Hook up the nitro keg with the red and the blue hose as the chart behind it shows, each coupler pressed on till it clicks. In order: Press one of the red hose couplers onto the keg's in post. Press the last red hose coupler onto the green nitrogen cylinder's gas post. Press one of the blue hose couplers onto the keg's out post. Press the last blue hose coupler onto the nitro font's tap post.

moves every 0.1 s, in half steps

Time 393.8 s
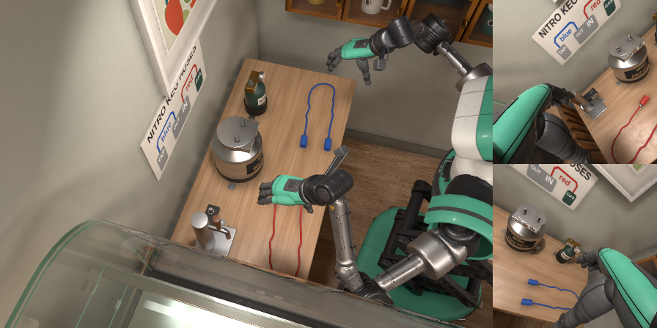C561 R562758463499600499411500545096t515488623i521606624m504606625r487607622l472604602e629760503 L514759364500600501590501456096t515512623i521394624m504394625r487393622l472396602e558779309

hold
B502498494
B506494479
B510489465
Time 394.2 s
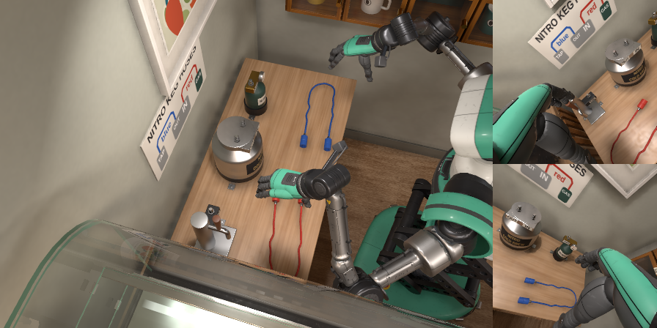C561 R565758468499600500413499549096t515488623i521606624m504606625r487607622l472604602e632760506 L513759371500600502588501452096t515512623i521394624m504394625r487393622l472396602e555779313

B511487460
B509489467
L502498500 B505495483
hold
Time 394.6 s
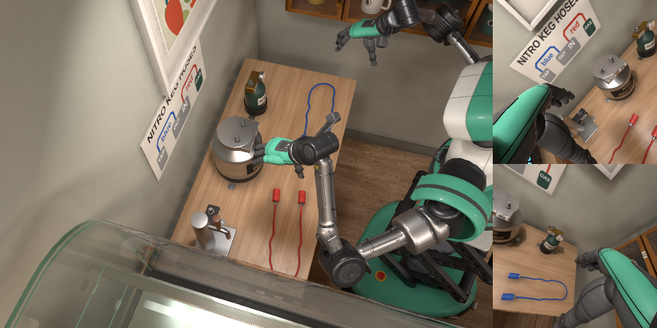C561 R570759483499600499417500555096t515488623i521606624m504606625r487607622l472604602e641760513 L511759389500600500584500445096t515512623i521394624m504394625r487393622l472396602e547779329

hold
hold
hold
hold
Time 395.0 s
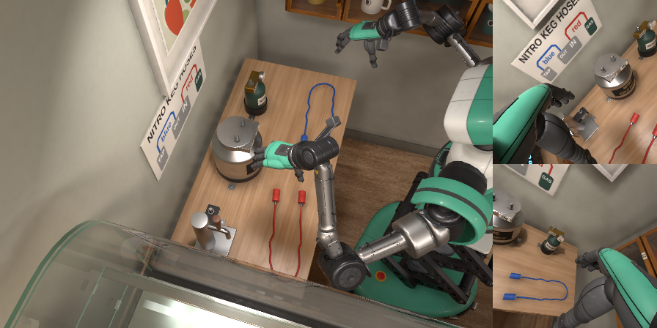C561 R570758481499600499417500555096t515488623i521606624m504606625r487607622l472604602e641760513 L511759388500600501584500445096t515512623i521394624m504394625r487393622l472396602e547779328

hold
hold
hold
hold
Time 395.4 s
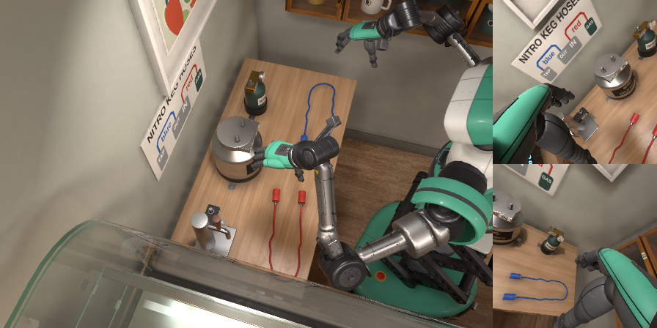C561 R570758481499600500417500555096t515488623i521606624m504606625r487607622l472604602e641760513 L511759387500600501584501445096t515512623i521394624m504394625r487393622l472396602e547779328

hold
Lr500502500
Li501500500m501500500r500520501l501508504
Li502500500r501551487l503537506
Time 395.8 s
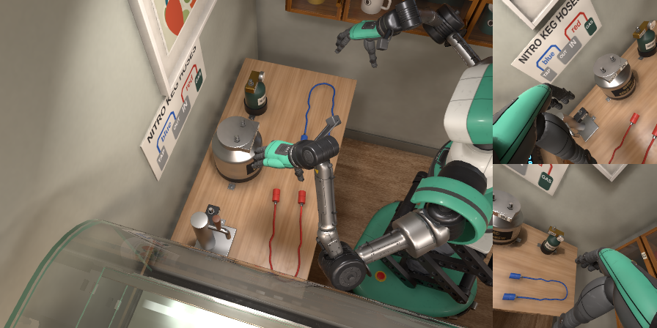C561 R570758481499600499417500555096t515488623i521606624m504606625r487607622l472604602e641760513 L511759388500600501584500445096t515512623i522395624m504394625r488406623l472401605e547779328

Li502500500m502500500r502562458l507561486
Lr502542447l506553460
Lr502516462l505527456
Lr501502486l501504474
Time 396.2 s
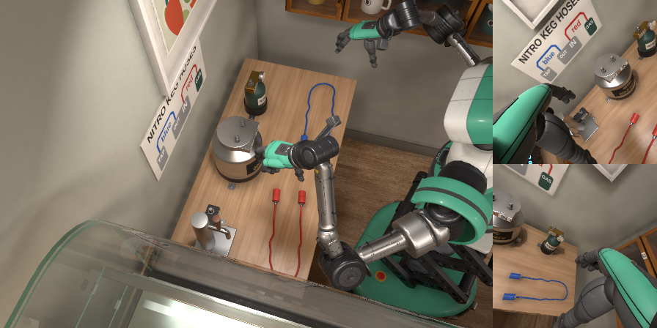C561 R570758481499600499417500555096t515488623i521606624m504606625r487607622l472604602e641760513 L511759388500600501584501445096t515512623i523394624m506394625r490460570l479462567e548779328

Lr500500498l500500491
L500504500t500498501i501503501m500503500r500499496l500499494
L500526508500496500500t500496501i500505501m500502500l500500496e510500478
L497552517500490498500t500487503i500509503m500506501r500500497e520498457
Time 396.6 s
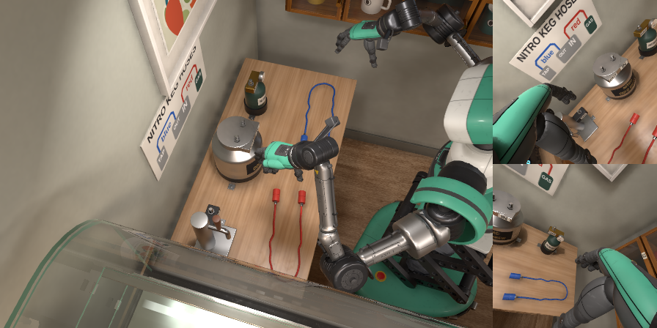C561 R570758481499600499417500555096t515488623i521606624m504606625r487607622l472604602e641760513 L510763389500600501585500447096t515509624i524399625m506396625r490460566l479461560e548779326

L496574523500486498500t500497501i500505500m500504500e525498452
L495588527500484498500t500495500i500507500m500507500e523506461
L496596529499482496500t500493499i500507499m500510500
L494598532499482496500t500494501i500499500m500503500l500500499
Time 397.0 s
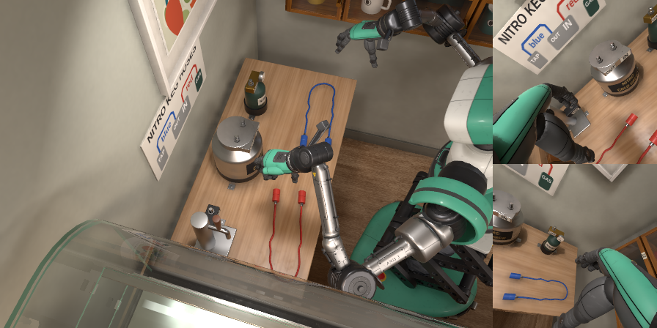C561 R570758481499600499417500555096t515488623i521606624m504606625r487607622l472604602e641760513 L509782395503600500591498458078t515499625i523408626m506406626r490460566l479461560e553780319

L492598532500482498500t500480501i500507501m500510500r500499498l500500498
L492600532500482498500t500499500i500503500m500503500r500499500l501500500
L492598532500482498500t500497498i500508499m500508499r500500501l500500501
L492598532500482498500t500500498i500506499m500510500
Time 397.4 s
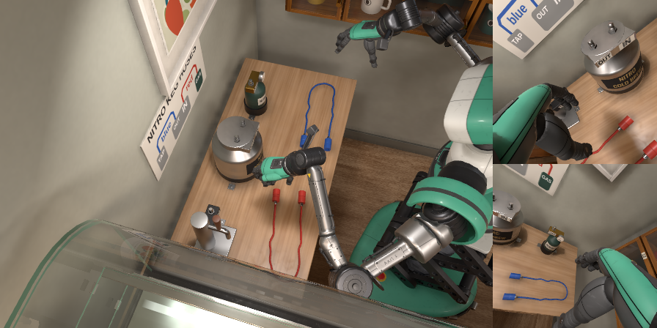C561 R570758481499600499417500555096t515488623i521606624m504606625r487607622l472604602e641760513 L508803401504600500596496471065t515493625i523413626m506413625r490460566l479461559e553787320

L496600529500482500500t500494499i500509499m500512500
L499600529501482504500t500490500i500510500m500510500
L504598532501484506500t500489500i500505500m500504499r500500499l501500499
L506596531501484506500t499500500m500502500r500499500l501500500e500534522
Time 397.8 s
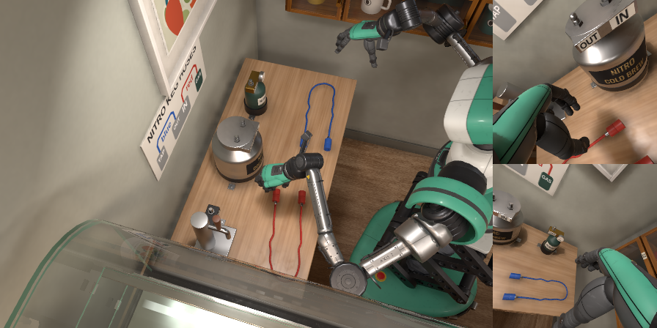C561 R570758481499600499417500555096t515488623i521606624m504606625r487607622l472604602e641760513 L508825408503600501599498483044t515482624i523423625m506424625r490460566l479461559e553795323

L504594530501486504500t500498500i500502500r500499500
L501588524501488504500t501490498i500507499m500506499r500500499l500500499
L501574514t500499500i500502500m500501500r500501500l500499500
L501556506498498502500t500494499i500503499m500503499r500500499l500500499
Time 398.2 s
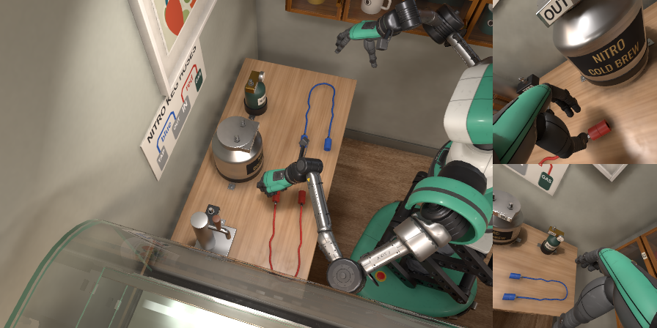C561 R570758481499600499417500555096t515488623i521606624m504606625r487607622l472604602e641760513 L508842412500600501600500490037t515479624i523426625m506427625r490460566l479461559e554802327

L500530502500498502500t499504501i500498501m500497501r500500501l500500501
hold
L500500498
Lt500502500
L502502500
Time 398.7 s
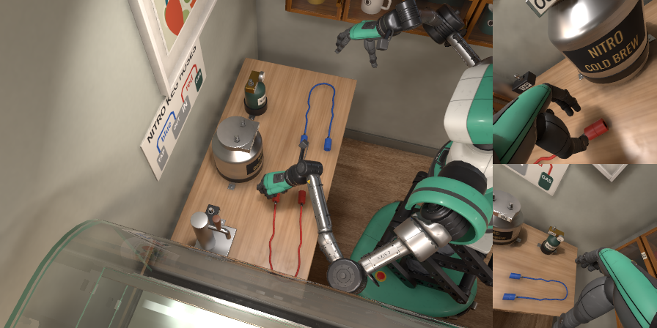C561 R570758481499600499417500555096t515488623i521606624m504606625r487607622l472604602e641760513 L508845412500600501600500491041t515481625i523425626m506424626r490460566l479461560e554803328

L504522499
L506544501
L504548501
L502542500
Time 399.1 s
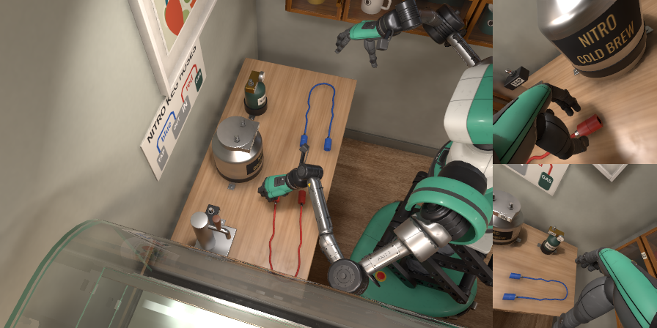C561 R570758481499600499417500555096t515488623i521606624m504606625r487607622l472604602e641760513 L509852413500600501600500491042t515482624i523425626m506424626r490460566l479461560e556806328

L502538500
L502534502
L502520500
L500506500
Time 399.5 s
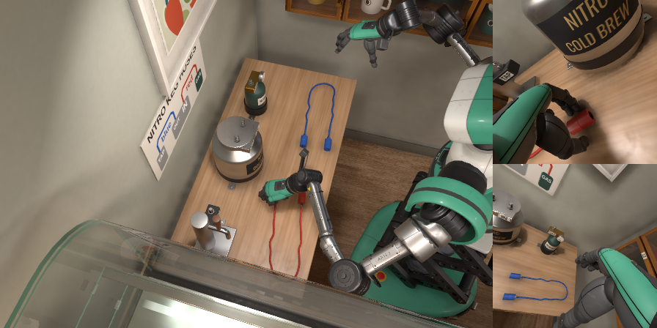C561 R570758481499600499417500555096t515488623i521606624m504606625r487607622l472604602e641760513 L509859413500600501600500491042t515482624i523425626m506424626r490460566l479461560e557808328

hold
Lt500497500i500504500m500503500
Lt500495500i500507500m500505500
Lt500495500m500505500
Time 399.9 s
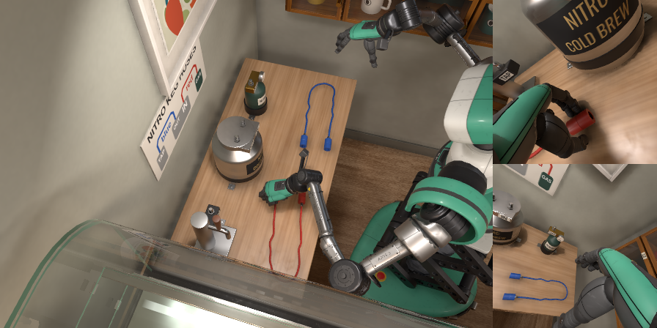C561 R570758481499600499417500555096t515488623i521606624m504606625r487607622l472604602e641760513 L509860413500600501600500491035t515479624i523430626m506428626r490460566l479461560e557808328

Lt500495500i500507500m500505500
Lt500496500i500507500m500505500
Lt500496500i500507500m500505500
Lt500496500i500507499m500506500
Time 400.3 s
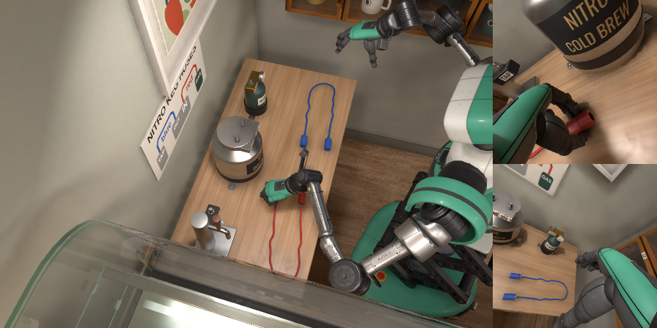C561 R570758481499600499417500555096t515488623i521606624m504606625r487607622l472604602e641760513 L509859413500600501600500491024t515474625i524437626m506434626r490460566l479461560e557808328

Lt500501500i500502499m500506500
L500496500m500506500
L500478500m500503500e494488499
L500458500t502482496i499509498m500506497r500500498l500500499e491482498
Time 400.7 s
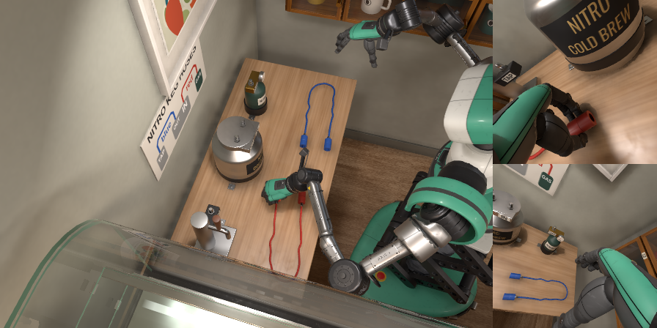C561 R570758481499600499417500555096t515488623i521606624m504606625r487607622l472604602e641760513 L509856413499600501600501491023t515477625i524438625m506439626r490460566l479461560e556807328

L500450500t503466489i498516495m500512494r500500497l501500497e491482498
L500456500t505457481i497521492m499517490
L500472500t505460482i496521491m499518490r500500497l501499497
Lt505459482i495522491m499519490r500500497l501500497
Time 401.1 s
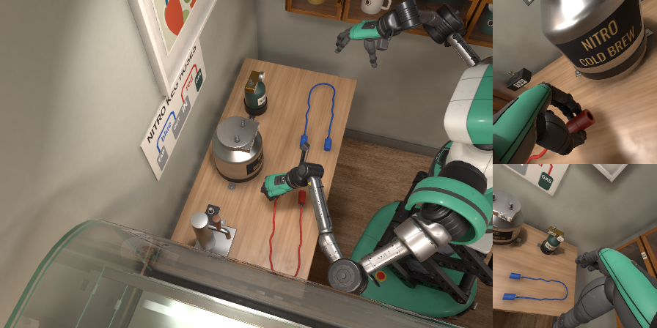C561 R570758481499600499417500555096t515488623i521606624m504606625r487607622l472604602e641760513 L509849413500600501600500491017t515472624i524440625m507439625r490460563l479460556e555804327

Lt505460482r500500497
Lr500500497l500500498
hold
L500496502498502502500t505459481i495520491r500499497l500500498
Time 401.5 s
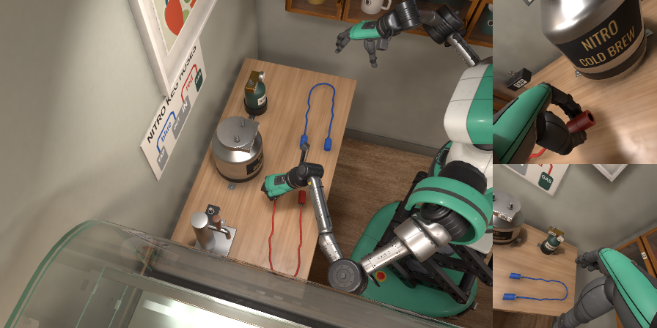C561 R570758481499600499417500555096t515488623i521606624m504606625r487607622l472604602e641760513 L509849413500600501600501491017t514473624i525442625m509439625r490460559l479460554e555804327

L504476511496506509500
L508452521493510516500t507459481l500499498
L512430532488514523500t505477487i499515493m498511495r499499498
L514418542487516529500t503483492i500512495m498508497
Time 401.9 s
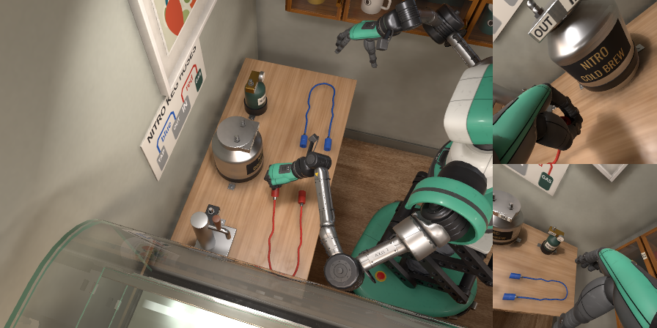C561 R570758481499600499417500555096t515488623i521606624m504606625r487607622l472604602e641760513 L510838418486599495598513482000t515456620i520449623m508449621r490459557l479459552e553804331

L515414544486516531500t502489496i501508497m498505499l500499498
L514416542485518529500t500508504i503495502m498497503r500501508l500501507
L514416542485518529500t500504504i501499502m499500503r500501510l501502508e478478543
L514416540485518529500
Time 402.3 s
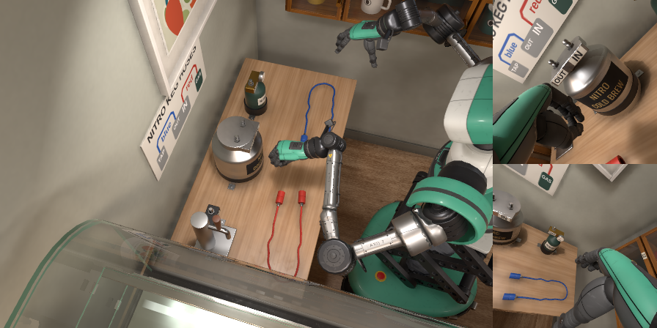C561 R570758481499600499417500555096t515488623i521606624m504606625r487607622l472604602e641760513 L512819427463592488589532468000t515460624i524447625m506448625r490460564l479461558e549801340

L509422537483518530500t500498501i500503500m500502501
L503430534481518528500t500497500i500502500m500499500l500500501
L497438535479516527500t502486494i498507497m500507496r500500499l500500499
L493444536479516527500t504472486i496514494m499514492r500500497l500500497
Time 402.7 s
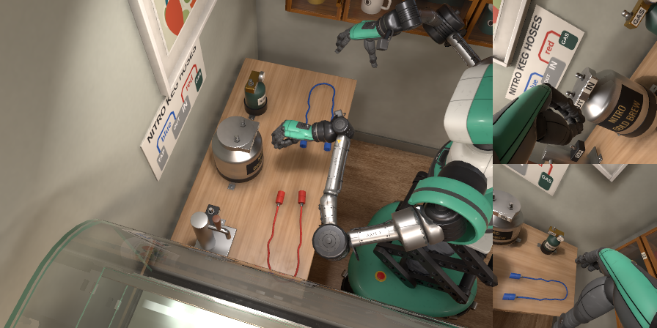C561 R570758481499600500417500555096t515488623i521606624m504606625r487607622l472604602e641760513 L511803434443580482576543451000t515457623i523450625m506449624r490460566l479461559e545796349

L490454533476516525500t505464478i495519490m498518489l501500497
L485462529474514523500t505466480r500500497l501499497
L481472530472514522500t506468481r500500497l501499497e492472524
L479480529471512520500
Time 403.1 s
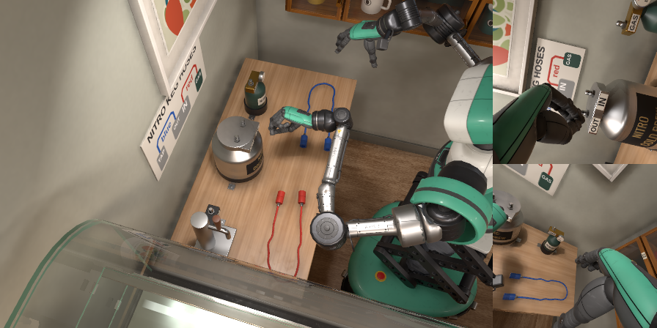C561 R570758481499600499417500555096t515488623i521606624m504606625r487607622l472604602e641760513 L507795441428565473563543435000t515453622i523449625m506452623r490460561l479460555e543791355

L476484525471512520500r500500497l500500498
L472490524471512520500r500499497l500500498
L472492524469512518500l500500498
L472492522469512518500r500499497l500499498
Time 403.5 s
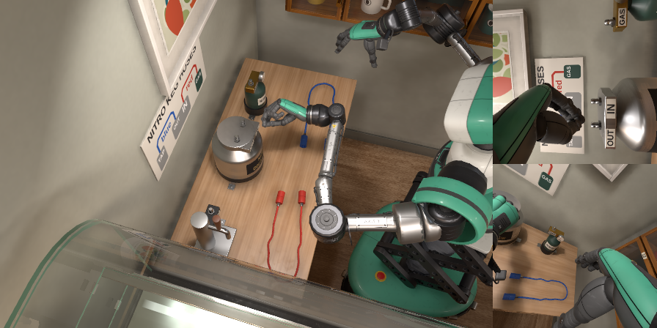C561 R570758481499600499417500555096t515488623i521606624m504606625r487607622l472604602e641760513 L501792446418547467551534421000t515453622i523449625m506452623r490459558l479460552e543787359

L472492522469510520500
L474492521469510520500r500499498l500499499
L474492521469512518500l500499499
L472490522471512518500r500499499e498480509
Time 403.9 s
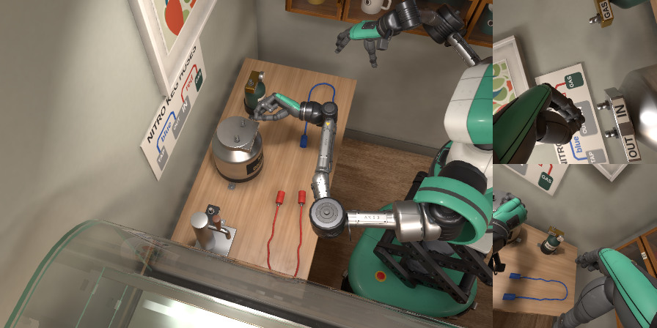C561 R570758481499600499417500555096t515488623i521606624m504606625r487607622l472604602e641760513 L495790451410527465541521411000t515453622i523449625m506452623r490458556l478459551e542785362

L470490522471512518500r499499499e498478509
L470490522469510518500
L469496520471510518500
L467500517474510515500r500499500
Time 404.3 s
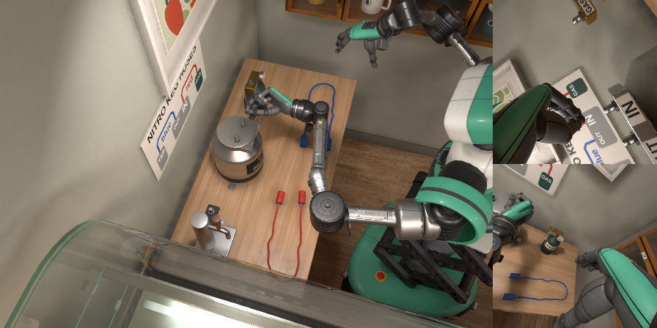C561 R570758481499600499417500555096t515488623i521606624m504606625r487607622l472604602e641760513 L488788456406507468532506406000t515453622i523449625m506452623r489457556l478458551e542781365

L464508505482508512500
L467518496491504506500
L478516494
hold
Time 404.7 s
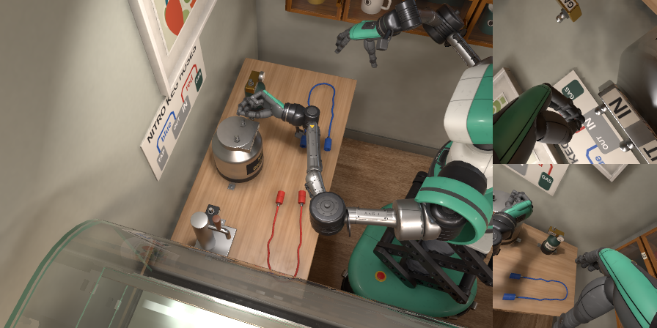C561 R570758481499600499417500555096t515488623i521606624m504606625r487607622l472604602e641760513 L482790456405501470530501405000t515453622i523449625m506452623r490457556l478458551e542781364

hold
hold
hold
L507492482507496495500t505470482i495518491m499515491
L515486464514492487500t504478488i497513494m499510494r500501502l500501501
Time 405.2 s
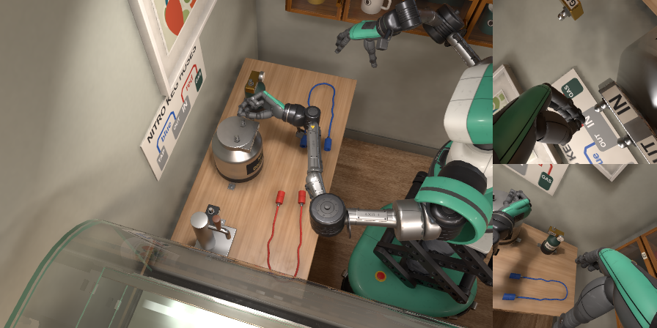C561 R570758481499600499417500555096t515488623i521606624m504606625r487607622l472604602e641760513 L483789454405505468532503405000t515452622i524450625m505452623r490457556l478458551e542781363

L519480449521486482500t501499498i499499498m500497499r500501504l501501503
L519480441524484479500t500508502i499496500m501493501r500504507l501502507e497492466
L521478439526482479500t499514503i499490501m500488502r500502507l501501505e499490462
L521478439526482479500t499509503i500496501m500494502r500501505e501492463
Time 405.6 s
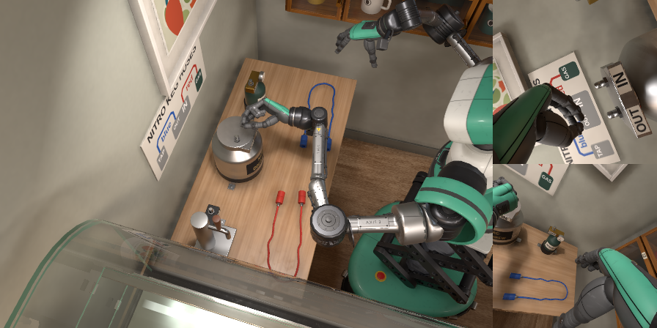C561 R570758481499600499417500555096t515488623i521606624m504606625r487607622l472604602e641760513 L488786441411525461543514411004t515462624i524443625m506443625r490460564l479460557e541780355

L521482441526482479500t500511501i500492500m500492501r500499503l500500502
L522492445526482477500t500503500i500498500m500498500r500500502
L523502451526482477500t500507500i500493500m500493500l500500502
L522510455526482477500t500502500i500498500m500498500
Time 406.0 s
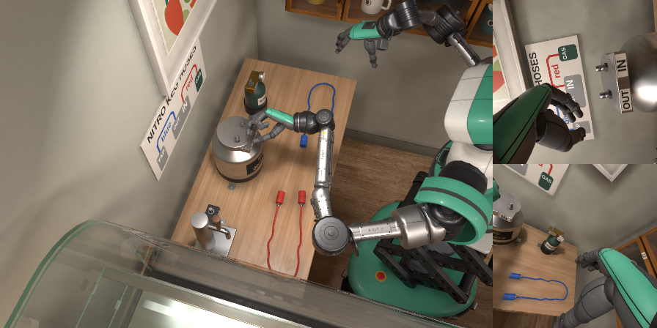C561 R570758481499600499417500555096t515488623i521606624m504606625r487607622l472604602e641760513 L493786429422547458557522421017t515469624i524437625m506437625r490460566l478460559e542780348

L519518462526482477500t500507500i500493500m500493500
L520526466526484475500t500502500i500498500m500499500
L519534470524484475500t500507500i500493500m500494500
L517542474524482475500t500509500i500492500m500491500
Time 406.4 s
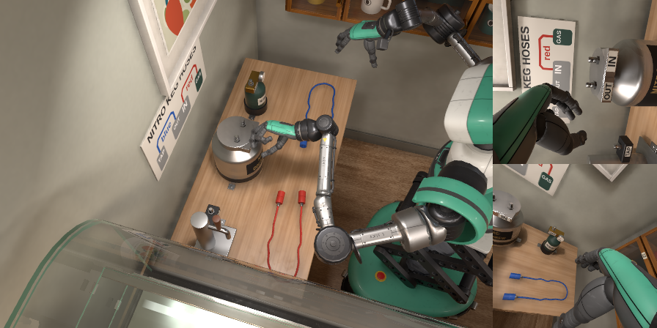C561 R570758481499600499417500555096t515488623i521606624m504606625r487607622l472604602e641760513 L497793422438568460570525433028t515475624i524431625m506432625r490460566l478460559e543783343

L516550477524482477500i500492500e506514480
L516558478524484477500m500495500e508514476
L517560482526484475500
L519562484526484475500
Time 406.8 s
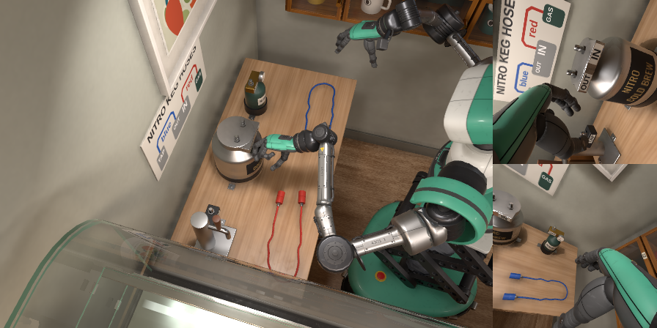C561 R570758481499600499417500555096t515488623i521606624m504606625r487607622l472604602e641760513 L501807418456584468582522447041t515481624i524425625m506425625r490460566l478460559e545787338

L519562484524484475500
L517562484524484475500
L517562482524484475500
L519564482524484475500
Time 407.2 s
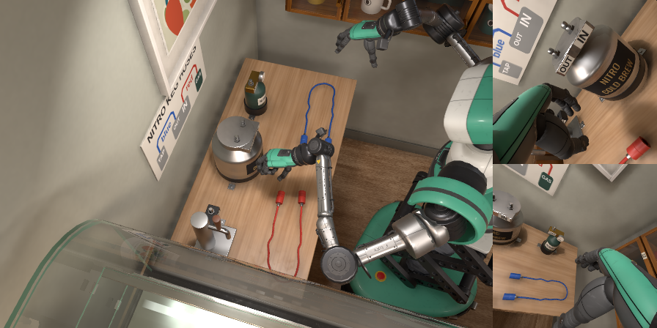C561 R570758481499600499417500555096t515488623i521606624m504606625r487607622l472604602e641760513 L506821415476595480591515460041t515481624i524425625m506425625r490460566l478460559e548791332

L519564482526484475500
L519564482526486475500e519504462
L517564482524486477500e519500462
L513564483520486480500
